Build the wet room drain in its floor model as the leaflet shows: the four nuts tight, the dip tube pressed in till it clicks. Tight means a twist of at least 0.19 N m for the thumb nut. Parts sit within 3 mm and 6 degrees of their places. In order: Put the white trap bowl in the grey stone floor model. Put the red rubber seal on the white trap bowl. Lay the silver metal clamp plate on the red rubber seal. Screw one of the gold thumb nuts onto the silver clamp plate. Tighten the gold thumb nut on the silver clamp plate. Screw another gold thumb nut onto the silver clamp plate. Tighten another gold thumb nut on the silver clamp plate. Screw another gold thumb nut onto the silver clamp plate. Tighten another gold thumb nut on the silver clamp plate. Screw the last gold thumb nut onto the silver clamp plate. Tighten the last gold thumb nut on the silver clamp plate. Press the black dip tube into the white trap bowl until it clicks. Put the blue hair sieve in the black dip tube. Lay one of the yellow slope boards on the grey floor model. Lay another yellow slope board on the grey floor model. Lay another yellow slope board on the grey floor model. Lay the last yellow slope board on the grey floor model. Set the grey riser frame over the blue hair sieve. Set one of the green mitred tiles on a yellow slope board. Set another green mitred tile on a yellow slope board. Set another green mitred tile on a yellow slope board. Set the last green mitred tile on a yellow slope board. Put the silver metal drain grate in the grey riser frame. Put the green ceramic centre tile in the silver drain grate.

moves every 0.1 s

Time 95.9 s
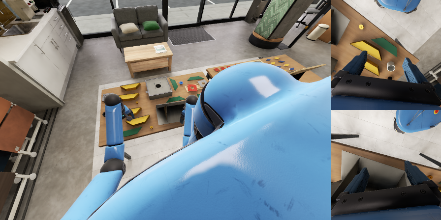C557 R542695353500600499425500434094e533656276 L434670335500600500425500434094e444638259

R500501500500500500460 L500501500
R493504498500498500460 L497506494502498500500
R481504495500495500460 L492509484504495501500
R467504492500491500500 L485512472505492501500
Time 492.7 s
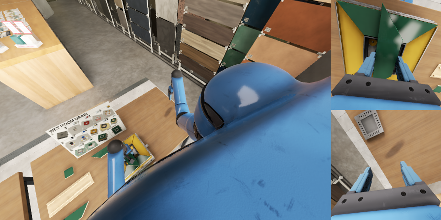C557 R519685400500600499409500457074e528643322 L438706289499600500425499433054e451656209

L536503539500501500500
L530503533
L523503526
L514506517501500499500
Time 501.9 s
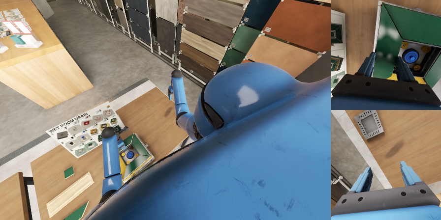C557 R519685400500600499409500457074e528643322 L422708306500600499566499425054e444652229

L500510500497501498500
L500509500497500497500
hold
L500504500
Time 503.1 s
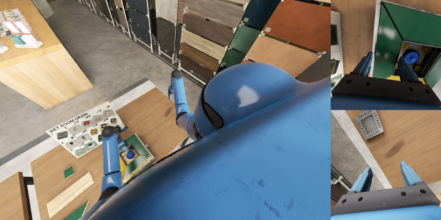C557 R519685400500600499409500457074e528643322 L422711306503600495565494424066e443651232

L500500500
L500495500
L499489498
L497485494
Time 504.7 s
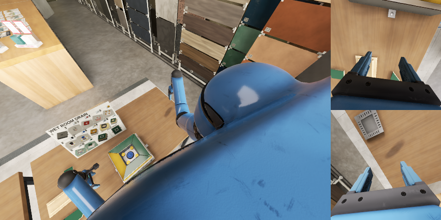C557 R519685400500600499409499457074e528643322 L388713250502600498562497421072e452656205

L469515450500501501500
L468515451500501501500
L468515451500501501500
L467515451500501501500
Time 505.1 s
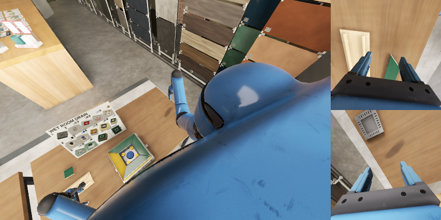C557 R519685400500600499409499457074e528643322 L374718228502600499561498420072e449656206

L468515451500501501500
L469514451500502501500
L471514455
L476513463
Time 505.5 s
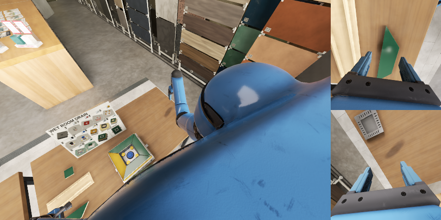C557 R519685400500600499409500457074e528643322 L359724205501600500559500419072e439655206

L483513474
L491515487
L497514495
L499508499500500501500
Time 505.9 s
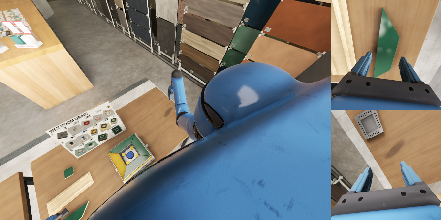C557 R519685400500600499409500457074e528643322 L356728200501600500559499419072e434654204

hold
L500504500
hold
L500508500
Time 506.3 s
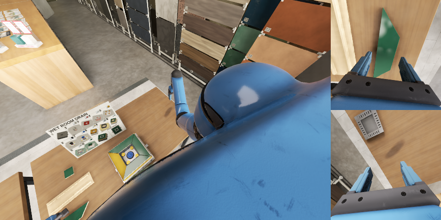C557 R519685400500600499409500457074e528643322 L356728200500600500559500419072e434654204

L500516500500501500500
L500521500
L500519500
L500513500
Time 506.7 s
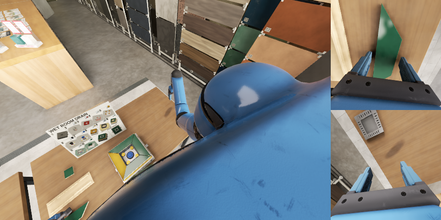C557 R519685400500600499409500457074e528643322 L356735200500600500558500419072e432654204

L500507500
hold
L500504500500500501460
L500504500500500501460
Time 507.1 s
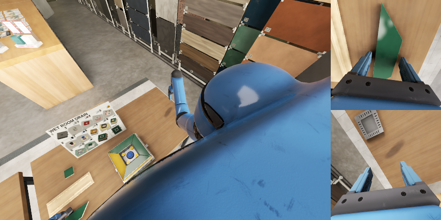C557 R519685400500600499409500457074e528643322 L356735200500600500558500419072e432654204

L500503500500500500460
hold
L500504500500500500460
L500504500500500500460
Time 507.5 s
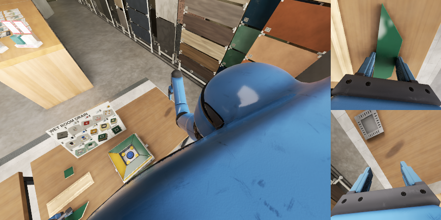C557 R519685400500600499409500457074e528643322 L356735200500600500558500419054e432654204

L500502500500500500490
L500493500500500500490
L500483500500500500490
L500483500
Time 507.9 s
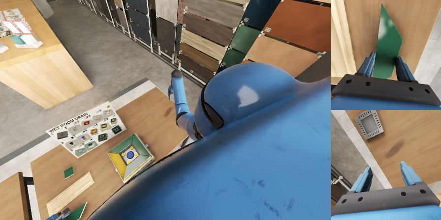C557 R519685400500600499409500457074e528643322 L356729200500600500558500419054e434654204

L501488500
L501495500
hold
hold
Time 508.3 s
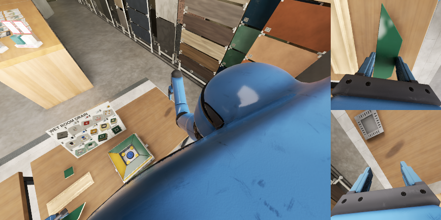C557 R519685400500600499409500457074e528643322 L356726200500600500558500419054e435654204

hold
hold
hold
L504500505500507500500
L508498510500516500500
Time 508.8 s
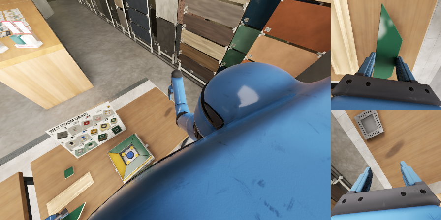C557 R519685400500600499409500457074e528643322 L357726201500600500554500416054e435654205

L513496516500524500500
L517494520500530500500
L518493522500533500500
L518493523500534500500
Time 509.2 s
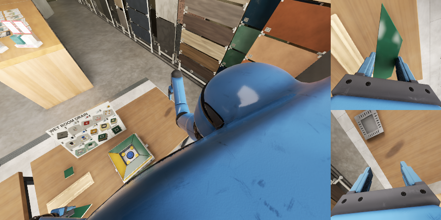C557 R519685400500600499409500457074e528643322 L362723208499600499520500402054e443655206

L519493524500535500500
L519494524500535500500
L519494524500535499500
L519493524500534499500
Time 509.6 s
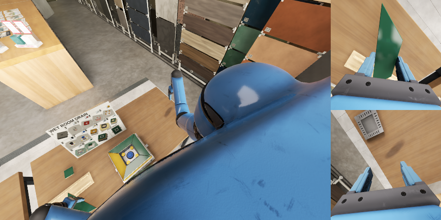C557 R519685400500600499409500457074e528643322 L372718220499600499460499408054e450656206

L518493524501534500500
L518494524501535500500
L518493524500535500500
L519493524500534500500
